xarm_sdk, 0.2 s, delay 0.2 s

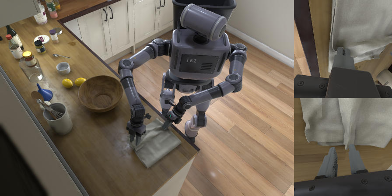R 622 -352 60, 31 -6 -95, 50 86 11, 28. L 499 -185 32, 26 -47 -84, 55 -65 53, 3. Camera 1218 -273 1193, -62 -2 -78, -7 100 2
right.set_servo_cartesian([621.8, -351.7, 59.5, 173.3, 17.4, 147.9])
right.set_gripper_position(249)
left.set_servo_cartesian([499.0, -185.2, 31.9, 148.0, 5.1, 37.0])
left.set_gripper_position(30)

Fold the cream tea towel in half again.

right.set_servo_cartesian([606.3, -367.8, 56.2, 174.5, 27.0, 162.6])
right.set_gripper_position(268)
left.set_servo_cartesian([498.9, -185.2, 31.9, 148.0, 5.1, 37.1])
left.set_gripper_position(42)
